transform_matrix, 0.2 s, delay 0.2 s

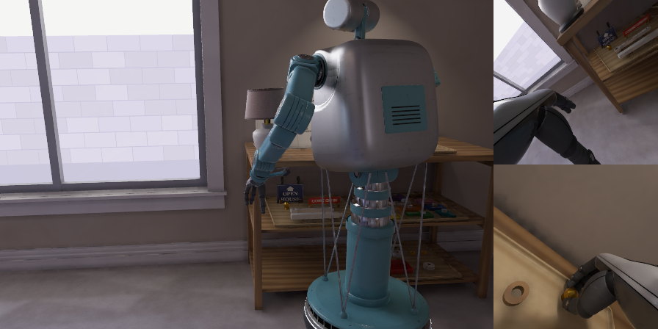R 585 -636 774, 0 -1 -100, 87 -49 1, 17, tips 15 28 124, 24 59 126, 7 62 125. L 191 375 631, 0 0 -100, -100 0 0, 96, tips 15 12 123, 21 -106 124, 4 -106 125. Base. Camera -1048 944 1097, 90 -39 -22, -40 -92 -2
right matrix: 0.493 0.870 0.002 0.585 0.870 -0.493 -0.008 -0.636 -0.006 0.006 -1.000 0.774; gripper: 0.017; thumb: 0.015 0.028 0.124; index: 0.024 0.059 0.126; middle: 0.007 0.062 0.125
left matrix: 0.004 -1.000 -0.004 0.191 -1.000 -0.004 -0.001 0.375 0.001 0.004 -1.000 0.631; gripper: 0.096; thumb: 0.015 0.012 0.123; index: 0.021 -0.106 0.124; middle: 0.004 -0.106 0.125
base: 0.000 0.000 0.000

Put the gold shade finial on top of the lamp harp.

right matrix: 0.493 0.870 0.002 0.585 0.870 -0.493 -0.008 -0.636 -0.006 0.006 -1.000 0.804; gripper: 0.002; thumb: 0.016 0.040 0.121; index: 0.023 0.052 0.124; middle: 0.006 0.058 0.124
